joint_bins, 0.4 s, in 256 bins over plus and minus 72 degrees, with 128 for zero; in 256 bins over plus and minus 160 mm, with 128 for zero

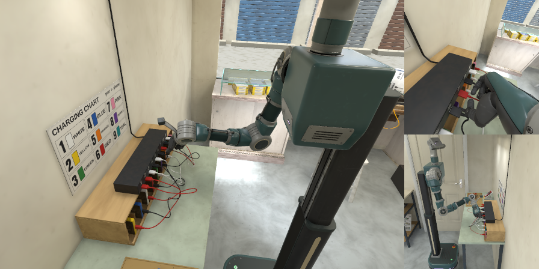R joints 8 12 -22 104 -28 -97 117, 515 -198 125, 47 4 -88, -1 -100 -6, 3, tips 17 34 107, 18 60 108, 6 43 74, -9 40 66, -21 39 60. Torso joints 910. Base. Camera 286 589 731, 8 -84 -54, -99 -12 3

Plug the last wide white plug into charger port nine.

129 127 128 126 128 128 128 0 128 131 128 129 123 128 128 128 128 128 128 128 128 128 128 128 128 128 128
